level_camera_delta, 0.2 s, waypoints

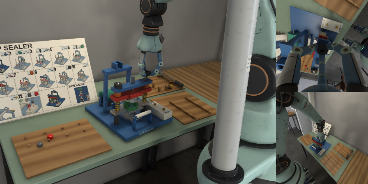R 61 363 957, 0 100 0, 45 0 -89, 25, tips 0 -20 146, 18 10 146, -17 10 146. Base. Camera 571, 3 43 90, 100 -7 0

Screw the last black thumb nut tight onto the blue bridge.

R500503500500500500485t500513495i484490492m514491493 B500500500
